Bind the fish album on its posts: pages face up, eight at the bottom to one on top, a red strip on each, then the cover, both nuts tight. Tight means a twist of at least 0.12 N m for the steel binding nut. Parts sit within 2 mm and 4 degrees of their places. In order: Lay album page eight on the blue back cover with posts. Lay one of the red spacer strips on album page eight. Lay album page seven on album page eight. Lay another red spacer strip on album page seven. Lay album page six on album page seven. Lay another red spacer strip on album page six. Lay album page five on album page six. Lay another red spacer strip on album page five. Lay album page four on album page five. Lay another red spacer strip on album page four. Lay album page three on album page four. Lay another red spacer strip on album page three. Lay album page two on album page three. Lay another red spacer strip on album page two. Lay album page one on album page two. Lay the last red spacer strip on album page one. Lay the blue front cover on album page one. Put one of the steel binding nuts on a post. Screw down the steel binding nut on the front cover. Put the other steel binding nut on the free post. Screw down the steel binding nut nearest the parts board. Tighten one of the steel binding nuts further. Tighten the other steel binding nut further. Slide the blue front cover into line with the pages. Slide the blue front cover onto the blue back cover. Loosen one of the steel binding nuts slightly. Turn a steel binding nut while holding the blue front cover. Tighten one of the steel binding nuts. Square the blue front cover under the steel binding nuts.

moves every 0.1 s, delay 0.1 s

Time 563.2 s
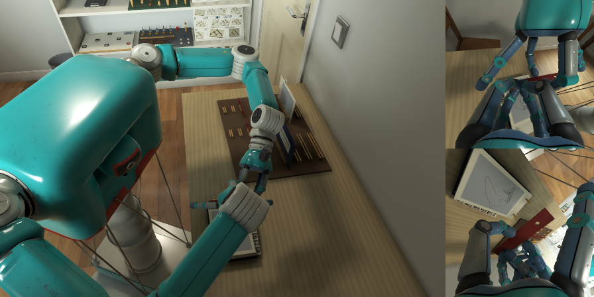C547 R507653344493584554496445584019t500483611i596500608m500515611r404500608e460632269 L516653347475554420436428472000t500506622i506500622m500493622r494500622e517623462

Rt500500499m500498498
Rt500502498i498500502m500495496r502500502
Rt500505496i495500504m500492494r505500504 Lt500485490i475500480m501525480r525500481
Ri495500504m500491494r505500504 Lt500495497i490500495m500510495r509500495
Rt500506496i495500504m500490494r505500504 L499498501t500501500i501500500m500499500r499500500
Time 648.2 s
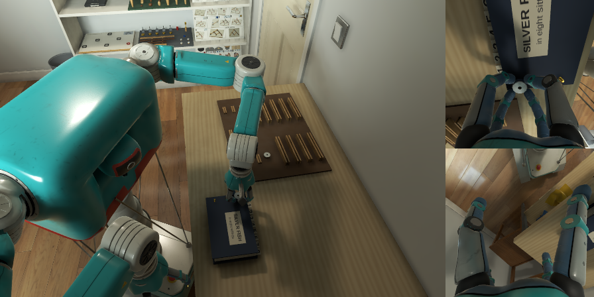C547 R464661297499600499599501517126t500428623i594500611m500572623r405500609e426616238 L512682368499600500433499426024t500518623i518500623m500480623r481500624e520621440

L499498500500504499500t500500499i497500500m500504501r501500500
L499498500500525499500t500496498i495500498m500505498r506500497
L500499500500547500500t500490495i487500493m500513493r515500492e500495498
L499499500500557500500t500485493i480500488m500520488r522500488
L499498500500559500500t500485492i479500488m500520488r522500487
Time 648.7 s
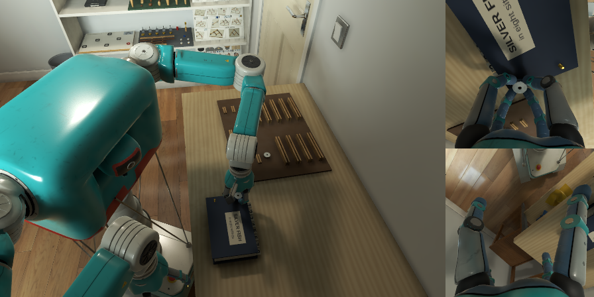C547 R464661297499600499599501517126t500428623i594500611m500572623r405500610e426616238 L512682368500600500406500465020t500516623i516500623m500483623r483500623e520620440

L500498500500559500500t500488494i483500491m500517491r519500490
L500497500499559500500t500489494i485500492m500514492r517500491e501493501
L500497500499558500500
L500498500500559500500t500488494i483500491m500516491r518500490
L500497499500559500500t500486493i481500490m500518490r520500489
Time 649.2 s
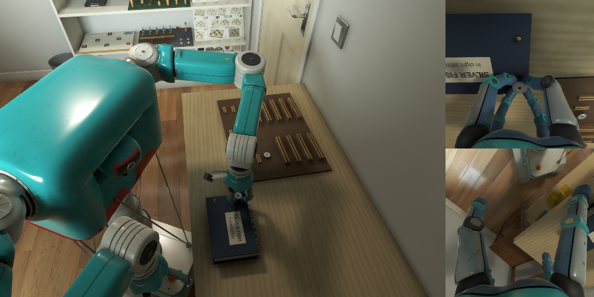C547 R464661298499600499599501517126t500428623i594500611m500572623r405500610e426616238 L512682368500600500428500570019t500516623i516500623m500483622r483500623e520618440

L500497499499558500500i480500489m500519489r521500488
L500498499499559500500e500494499
L499497499499559500500t500486492
L499497499500559500500
L499498500499559500500
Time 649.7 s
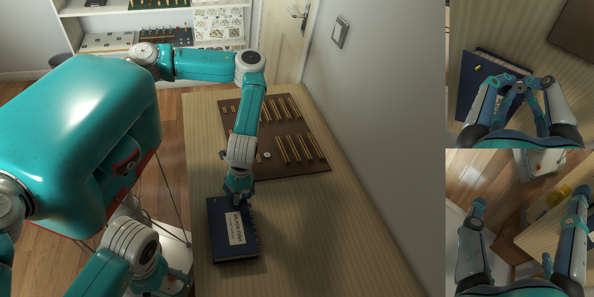C547 R464661297499600499599501517126t500428623i594500611m500572623r405500610e426616238 L512682368500600500531500595019t500516623i516500623m500483622r483500623e520616440

L499497500499559500500
L499497499499559500500e500496498
L498498499500559500500t500488494i483500490m500516491r518500490
L498498500500559500500t500490495i485500492m500514493r516500492
L498497500499559500500t500488494i483500491m500516491r518500491e500497499
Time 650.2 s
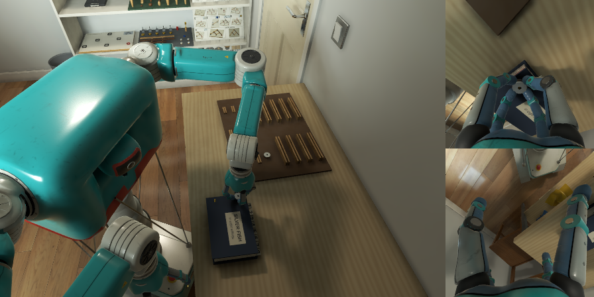C547 R464661298499600499599501517126t500428623i594500611m500572623r405500610e426616238 L512682368500600500599500513019t500516623i516500623m500483622r483500623e520615439

L498497500499559500500t500486493i481500489m500518490r520500489
L498498500500559500500i480500488m500519489r521500488
L499498500500559500500t500487494i482500490m500517491r519500490e500496499
L499498500500559500500t500486493i480500489m500519489r521500489
L499498501500555500500
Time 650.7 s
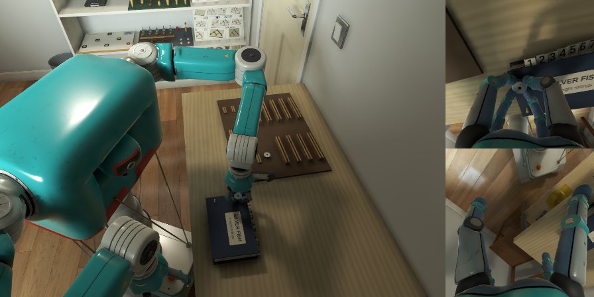C547 R464661297499600499599501517126t500428623i594500611m500572623r405500610e426616238 L512682368500600500555500416019t500515623i516500623m500483622r483500623e520613439

L499498501500535500500t500488494i483500491m500517491r518500491
Lt500490495i485500492m500515492r516500492
Li486500493m500514493r515500492
Ri503500497 L499498501500500500500
hold
Lt500492497i489500495m500510495r512500495
Lt500497499i496500499m500504499r504500499
L499497501t500501500i501500500m500499500r499500500
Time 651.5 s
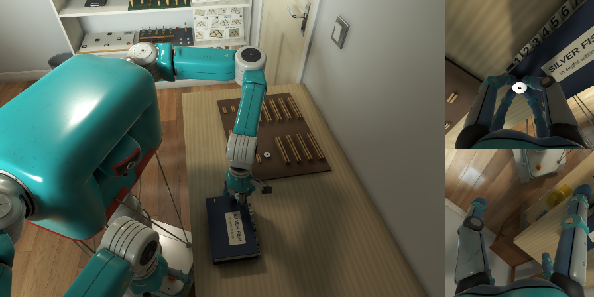C547 R464661297499600499599501517126t500428623i594500611m500572623r405500610e426616238 L512682368500600500516500401020t500516623i516500623m500483622r483500623e520613439

Lt500502500i502500500m500498500r498500500
Lt500503499i503500499m500497499r497500499
L499498500t500504499i504500499m500496499r496500499
Lt500506500i505500500m500495501r495500500
Lt500504500m500496501
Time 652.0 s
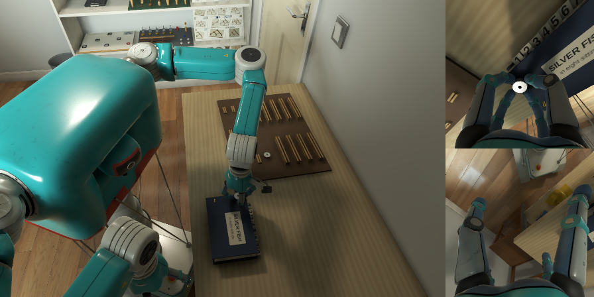C547 R464661297499600499599501517126t500428623i594500611m500572623r405500610e426616238 L512682368500600500516500401028t500521623i520500622m500479622r479500623e520613439

hold
Li502500500
L499498500500496500500
L499498500500475500500i501500500
L499499500500453500500
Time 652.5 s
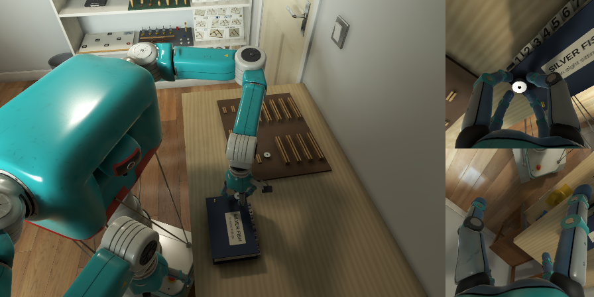C547 R464661297499600499599501517126t500428623i594500611m500572623r405500610e426616238 L512682368500600500524500403034t500524623i524500623m500476623r476500623e520613439

L500498501500444500500e500499500
L500497500500441500500
L499497500500441500500
L499498500501441500500
L499498500501441500500
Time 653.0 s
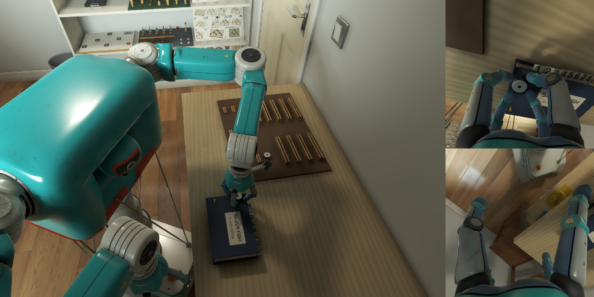C547 R464661298499600499599501517126t500428623i594500611m500572623r405500610e426616238 L512681368500600500597500475034t500524623i524500623m500476623r476500623e520614439

L499498500500441500500
L499498501500441500500e500499501
L500498501501442500500
L500498500501441500500
L499498500500441500500
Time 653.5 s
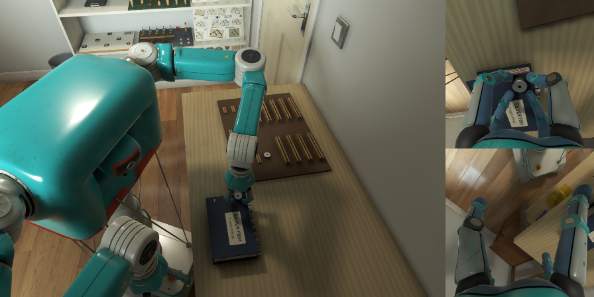C547 R464661297499600499599501517126t500428623i594500611m500572623r405500610e426616238 L512681368500600500565500576034t500524623i524500623m500476623r476500623e520615439

L499498500500441500500
L499498500500441500500
L499499500501442500500e500500500
L499499501501441500500
L499498501500441499500
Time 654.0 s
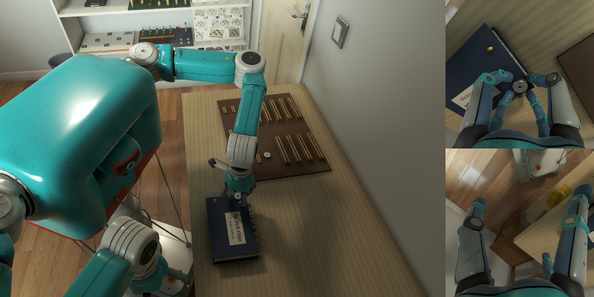C547 R464661297499600499599501517126t500428623i594500610m500572623r405500610e426616238 L512681368500600500459500591034t500524623i524500623m500476623r476500623e520617440

L499498500500441500500
Ri503500497 L500498500500441500500
L500498500500441500500e500501500
L499498500500441500500
L499498501500442500500t500496500i497500500m500504500r505500500
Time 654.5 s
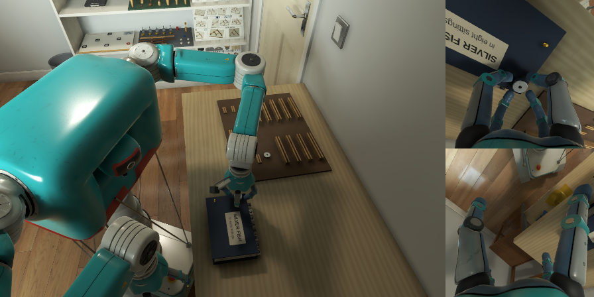C547 R464661298499600499599501517126t500428623i594500610m500572623r405500610e426616238 L512681368500600500400500503034t500524623i524500623m500476623r476500623e520618440

L499498501500441500500i496500500m500505500
L499498500501445500500t500496500i496500500m500505500r506500500
L499498500500466500500t500496500i496500500m500505500r506500500
L499499500500488500500t500496500i496500500m500505500r506500500
Lt500496500i496500500m500505500r501500499
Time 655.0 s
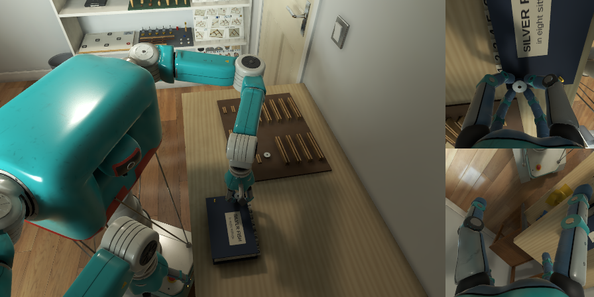C547 R464661297499600499599501517126t500428623i594500610m500572623r405500610e426616238 L512681368500600500433500426024t500518623i520500623m500481623r482500624e520620440

L500498500500505500500t500501500i495500500m500501499
L500498500500525500500t500497499i496500498m500506497r508500497e501494501
L499499500500547500500t500491496i489500494m500514493r516500493
L499498500500557500500t500488494i486500492m500516492r519500491
L499498500499559500500r517500492
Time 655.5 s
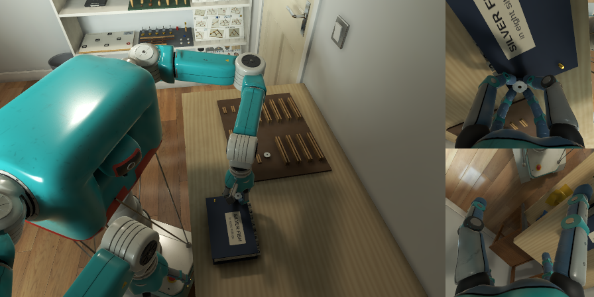C547 R464661298499600499599501517126t500428623i594500610m500572623r405500610e426616238 L512681368500600501406500465020t500517623i517500623m500483623r484500623e520619440

L499498500499559500500t500490495e500495500
L499498500499559500500t500489494i485500492m500517491r519500490
L499498500500559500500t500490495i487500494m500515493r517500492
L499498500500559500500i486500493m500516492r518500491
L499498500500559500500i487500494m500515493r517500492e500496498
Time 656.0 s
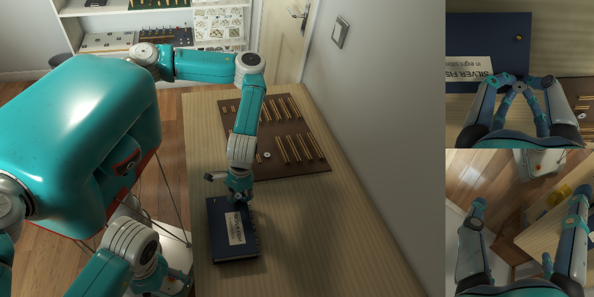C547 R464661297499600499599501517126t500428623i594500610m500572623r405500610e426616238 L512682368500600500428500569020t500516623i517500622m500484623r484500623e520618440

L499498500499559500500
L499498500499559500500
L499498500500559500500
L499498500500559500500t500489494i485500492m499517491r519500490e500495497
L499498500500559500500t500487493i483500491m499519490r520500489
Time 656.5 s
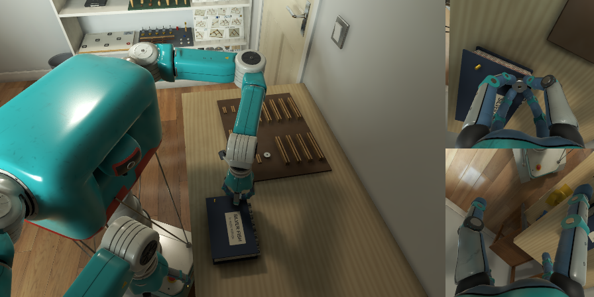C547 R464661297499600499599501517126t500428623i594500610m500572623r405500610e426616238 L512682368500600500531500595020t500517623i517500622m500484623r484500623e520616440

L499498500500559500500i482500490r521500488
L499498500500559500500t500486492i481500489m499520489r522500487
L499498501500559500500t500488494i484500491m499517491r519500490e500497499
L499498501499559500500t500490495i486501493m499515493r517501492
L499498500499559500500i487501493m499514493r516501492
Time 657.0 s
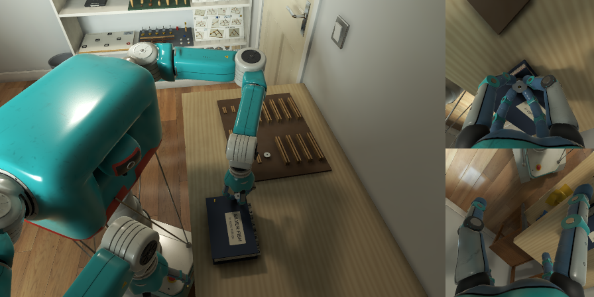C547 R464661297499600499599501517126t500428623i594500610m500572623r405500610e426616238 L512682368500600500599500513019t500516622i517500622m500484623r484500623e520615439

L499498500500559500500i486501493m499515493r517501492e500496498
L499498500500559500500t500488494i484501492m499517491r519501490
L500498500500559500500t500490495i487501493m499514493r516501492
L500498500499559500500t500489495i486501493m499515493r517501492
L500498500499555499500t500490495i487501493m499514493r516501492e500496499
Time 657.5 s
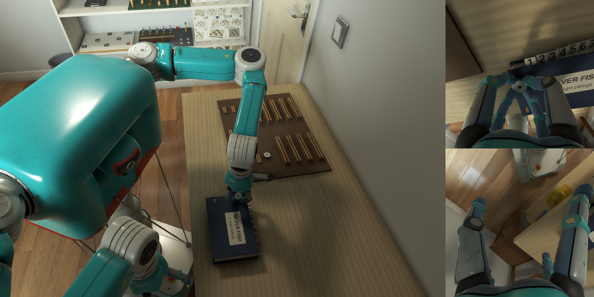C547 R464661298499600499599501517126t500428623i595500610m500572623r405500610e426616238 L512682368499600500555501417020t500516623i517500622m500484623r484500623e520614439

L500498500500534499500i487501493m499515493r516501492
L500498500500512500500i486501493m499516492r517501491
Lt500488494i484501492m499518491r519501490
Lt500487493i482501490m499520489r521501488
Lt500489495i485501493m499516492r517501491
Lt500496499i495500498m500506498r506500498
L499498500500496499500t500501500i501500500m500499500r499500500
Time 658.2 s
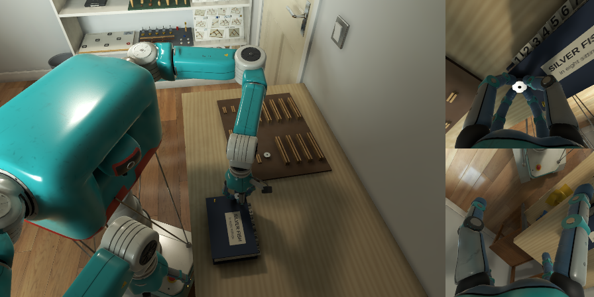C547 R464661298499600499599501517126t500428623i595500610m500572623r405500610e426616238 L512682368499600500516500401019t500516623i517500622m500484623r484500623e520613439

L499498500500475499500t500502500i502500500m500498500r498500500
L500498500500453500500t500503500i503500500m500497500r497500500
L500499500500443500500t500504500i504500500m500496500r496500500
L499499500500441500500t500505500i505500500m500494499r494500499
L499498500500441500500m500496500e500500499
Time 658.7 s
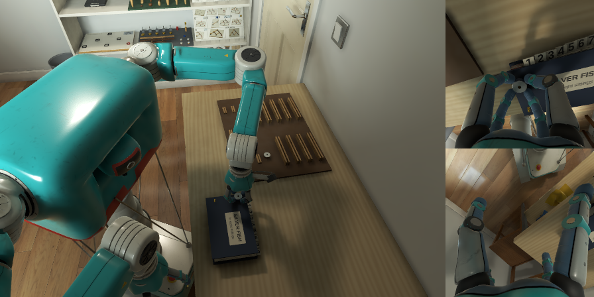C547 R464661297499600499599501517126t500428623i595500610m500572623r405500610e426616238 L512682368500600500569500427027t500520623i520500623m500480623r480500624e520614439

L499498500500441500500
L499498500500441500500t500501500m500499500
L499498501500441500500
L500498501500441500500
L500498501500441500500e500500499
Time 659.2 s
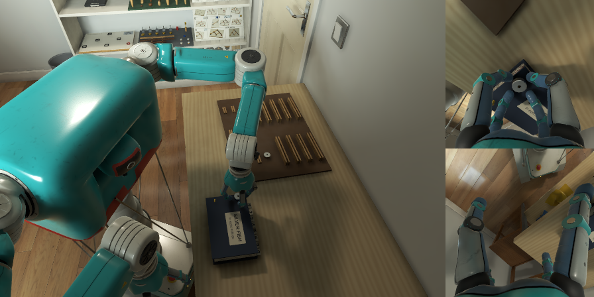C547 R464661298499600499599501517126t500428623i595500610m500572623r405500610e426616238 L512682368500600499595500531035t500524623i524500623m500476623r476500623e520615440

L499498500500441500500
L499498500500441500500
L499499500500441500500
L500499500500441500500
L500498500500442500500e500501500
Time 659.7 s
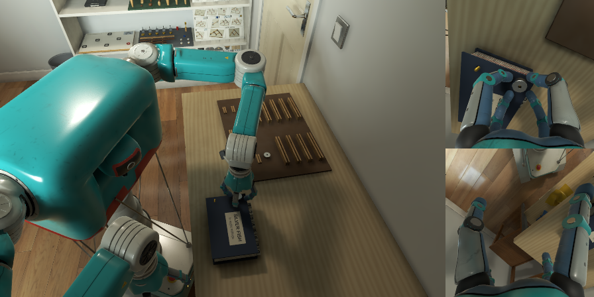C547 R464661298499600499599501517126t500428623i595500609m500572623r405500610e426616238 L512682368501600500513500599035t500524623i524500623m500476623r476500623e520616440

L499498500500442500500
L499498501500441500500
L499498501500441500500
L499498500499441500500
L499498500499441500500e500501502
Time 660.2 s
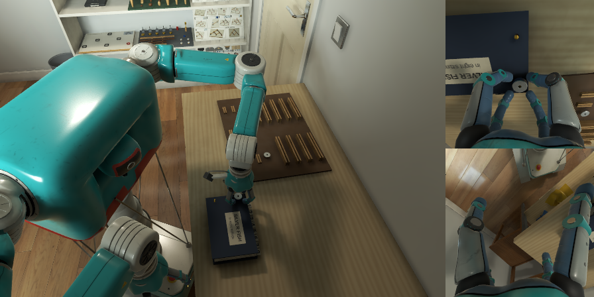C547 R464661298499600499599501517126t500428623i595500609m500572623r405500610e426616238 L512682368501600500417500555035t500524623i524500623m500476623r476500623e520618440

L499498501500441500500
L499498500500441500500t500496500i497500500m500504500r504500500
L499499500500441500500t500495500i496500500m500505500
L500498500500445500500t500495500r504500500
L500498500500466500500t500495500i496500500m500505500r505500500
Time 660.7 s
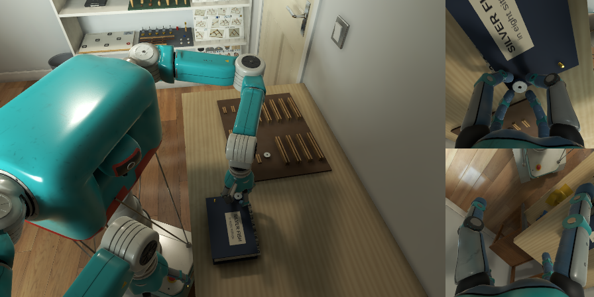C547 R464661297499600499599501517126t500428623i596500609m500572623r405500610e426616238 L512682368500600500414500448029t500521623i522500623m500478623r478500623e520620440

Ri501500499 Lt500495500i496500500m500505500
Lt500499500i496500500m500505500r505500500
L499498500500504500500t500501500i496500501m500501500r500500499
L499499500500525500500i496500500m500500499r500500499
L499499500500547500500t500496499i497500499m500505498r505500499e501493501
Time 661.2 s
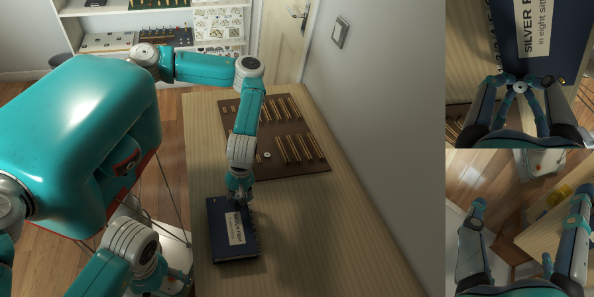C547 R464661298499600499599501517126t500428623i595500609m500572623r405500610e426616238 L512681368500600500432500427023t500518624i518500623m500482624r481500624e519621440

L499498500500557500500t500490496i489500494m500514494r513500495
L499498501500558500500t500485493i482500489m500521489r521500490
L499498501500559500500t500489494i486500492m500516492r516500492
L499498500500559500500e500495499
L500498500500559500500
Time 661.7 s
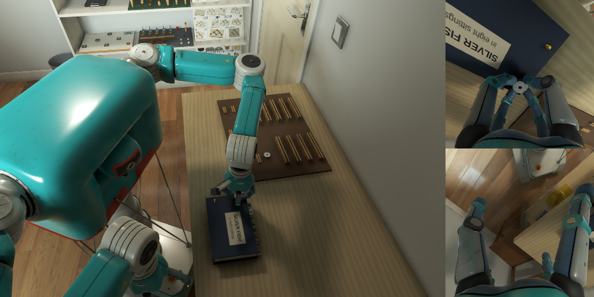C547 R464661297499600499599501517126t500428623i595500609m500572623r405500610e426616238 L512682368500600500402500519019t500517623i516500623m500484623r483500623e520619440

L500497500500559500500
L500497500500559500500
L500498500500559500500e500494499
L499498501500559500500
L500497500500559500500
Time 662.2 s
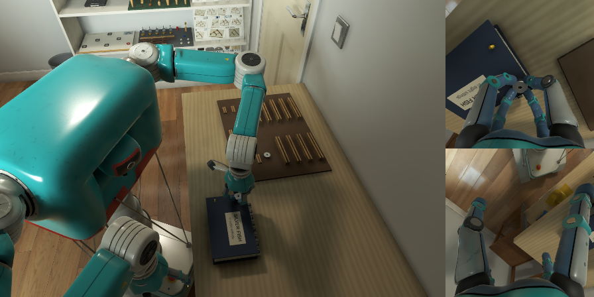C547 R464661297499600499599501517126t500428623i595500610m500572623r405500610e426616238 L512682368500600500475500597020t500517623i516500623m500484623r483500623e520617439

L500498500500559500500m501516492
L500498500500559500500m501516492
L499497500500559500500t500489495m501515492e501493501
L499498500500559500500i485500493m501517492r516500492
L499498500500559500500i486500493m501516492r515500492
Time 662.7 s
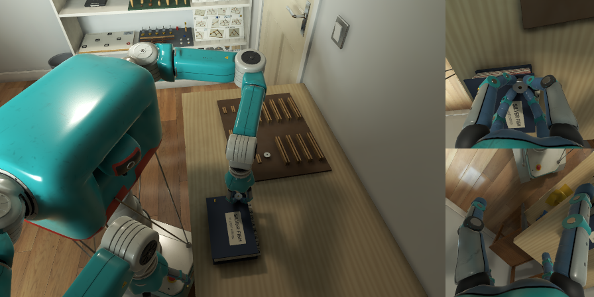C547 R464661298499600499599501517126t500428623i595500610m500572623r405500610e426616238 L512682368500600500576500564020t500517623i516500623m500484623r483500623e520615439

L499497500500559500500m501515492
L499498500500559500500m501515492e500496500
L499498500500559500500m501515492
L499498500500559500500m501515492
L499498500500559500500m502515492
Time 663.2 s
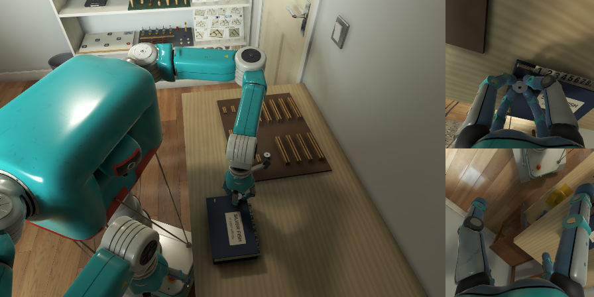C547 R464661297499600499599501517126t500428623i595500610m500572623r405500610e426616238 L512682368500600500591500459020t500517623i516500623m500484623r483500623e520614439

L499498500500559500500m502517492r516500492e500496500
L499498500499554500500m502517492
L499498500500534500500i487500493m502516492r515500492
L499498500500512500500m502516492
Lm502516492
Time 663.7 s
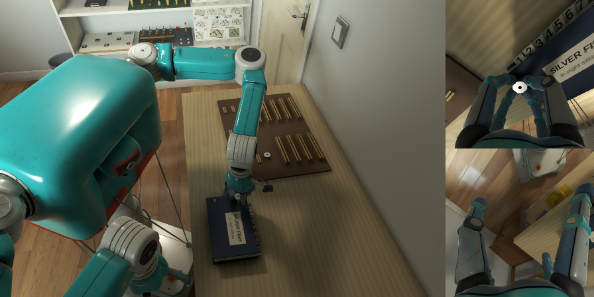C547 R464661298499600499599501517126t500428623i595500610m500572623r405500610e426616238 L512682368500600500519500402020t500517623i516500623m500484623r483500623e520613439

Lm502516492
Lt500492496i490500495m502512494r512500494
Lt500497499i496500499m501504499r504500499
L499497500t500501500i501500500m500499500r499500500
Lt500502500i502500500m500498500r498500500
Lt500503500i503500500m500497500r497500500
L499498500t500504500i504500500m500496500r496500500
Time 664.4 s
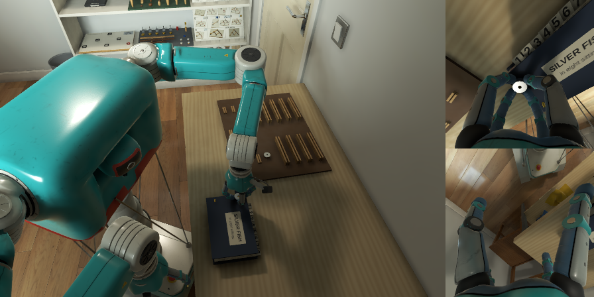C547 R464661298499600499599501517126t500428623i595500610m500572623r405500610e426616238 L512682368500600500517500401023t500518623i518500623m500482624r482500623e520613439

Lt500505500i505500500m500494500r495500500
hold
Lm500497500
hold
L499498500500496500500
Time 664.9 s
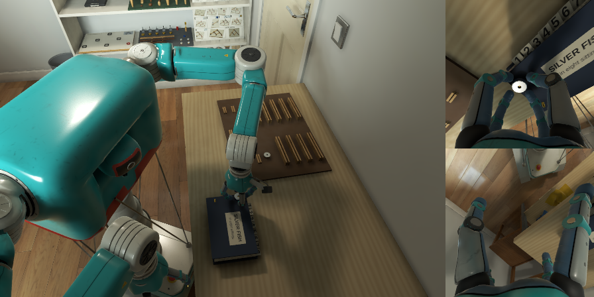C547 R464661297499600499599501517126t500428623i595500610m500572623r405500610e426616238 L512682368500600500517500401035t500524623i523500623m500476624r477500623e520613439

L499498500500475500500
L499499500500453500500
L499499501500444500500e500500500
L499498501500442500500
L500497500500441500500
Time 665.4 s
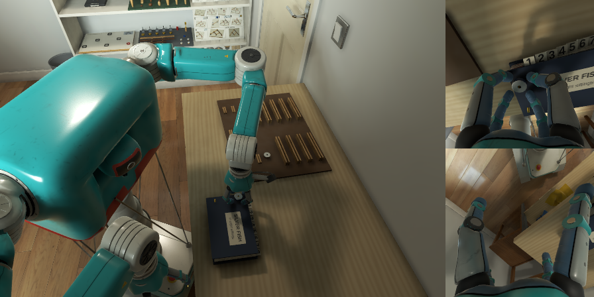C547 R464661298499600499599501517126t500428623i595500610m500572623r405500610e426616238 L512682368500600500569500428035t500524623i524500623m500476624r476500623e520613439

L500498500500441500500
L499498500500441500500
L499498500500442500500e500499500
L499498500500441500500
L499498500500441500500
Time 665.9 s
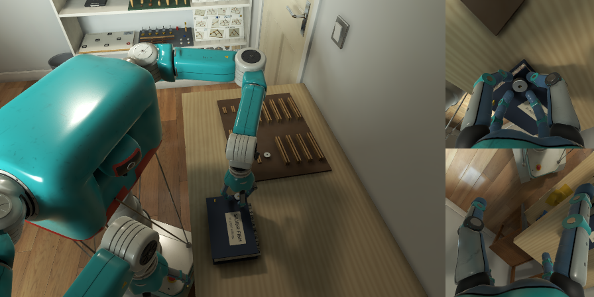C547 R464661297499600499599501517126t500428623i595500610m500572623r405500610e426616238 L512682368500600500595500530035t500524623i524500623m500476624r476500623e520614439

L499498500500441500500
L500498501500441500500
L499499501500442500500
L499499500500441500500e500501500
L499498500500441500500
